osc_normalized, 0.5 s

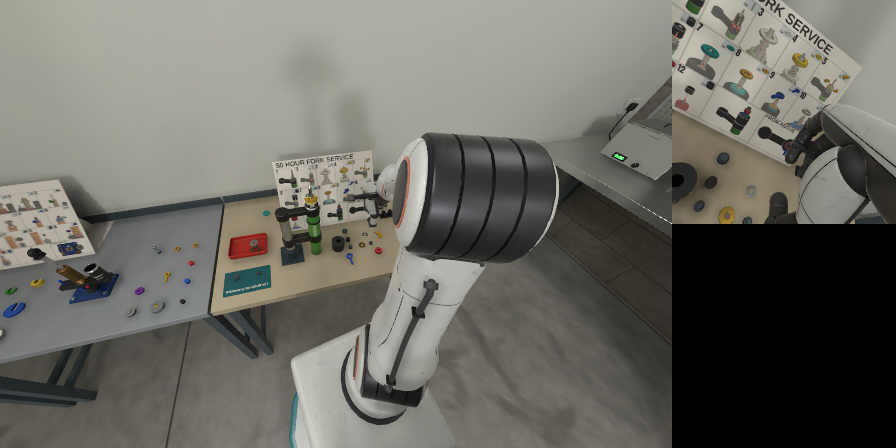R 528 -228 897, 0 0 -100, 95 -32 0, 26, tips 23 33 155, 24 100 157, 9 62 105, -14 57 94, -30 56 84. Base. Head -23 48. Camera 14 125 1521, 62 -26 -74, -39 -92 0

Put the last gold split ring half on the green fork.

[-0.020, -0.205, -0.325, -0.004, 0.002, 0.344, 0.62, 0.000, 0.000, 0.000, 0.000, 0.000, 0.000, 0.000, 0.000, 0.000, 0.000, 0.000, 0.000, 0.000, 0.000, 0.000, 0.000, 0.000, 0.000, 0.000, 0.000]
